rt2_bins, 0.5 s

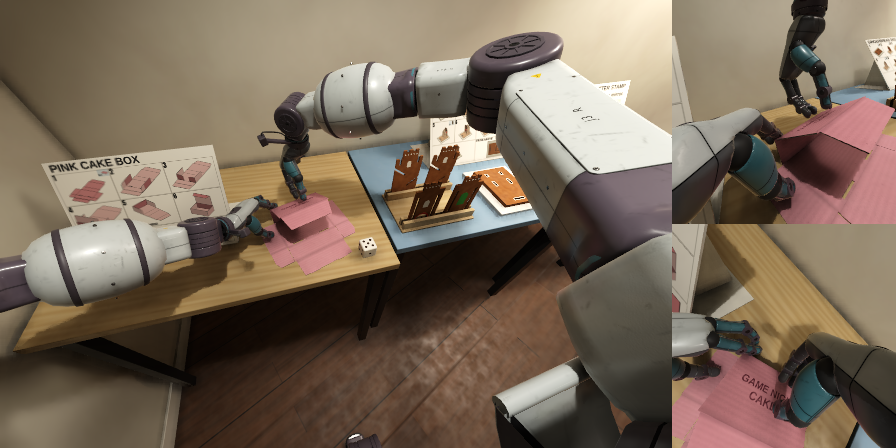R 748 -99 102, -49 -10 -87, 85 17 -50, 31, tips 21 33 153, 30 83 155, 6 85 154. L 708 16 32, 12 -47 -87, -94 24 -26, 82, tips 19 -30 155, 30 -131 153, 6 -134 154. Base. Camera 148 -25 642, 62 -20 -76, -31 -95 0

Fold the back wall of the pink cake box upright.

0 128 128 128 128 128 128 187 128 128 128 128 128 128 128 128 128 128 128 128 128 128 128 72 128 128 128 128 130 129 128 128 128 128 128 128
